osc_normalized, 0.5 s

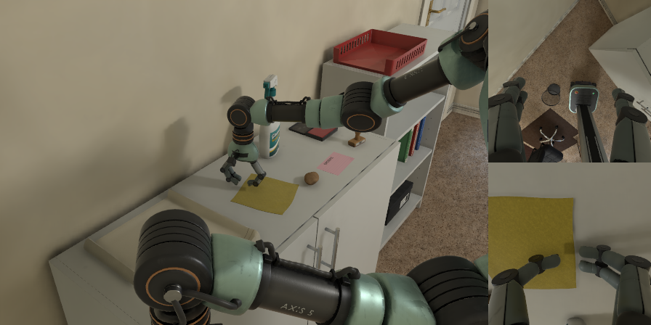R 515 -563 15, -1 0 -100, 87 -49 -1, 24, tips 0 -21 130, 12 20 130, -12 20 130. L 657 236 247, 0 0 -100, 0 -100 0, 126, tips 0 75 145, 12 -74 147, -12 -74 147. Camera 624 555 778, -8 -85 -52, -99 10 0

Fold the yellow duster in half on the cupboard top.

[0.016, -0.008, -0.110, 0.000, 0.000, 0.000, 0.62, 0.000, 0.000, 0.000, 0.000, 0.000, 0.000, 0.000, 0.000, 0.000, 0.000, 0.000, 0.000, 0.000, 0.000, 0.000, -1.00, 0.000, 0.000, 0.000, 0.000, 0.000, 0.000, 0.000, 0.000, 0.000]
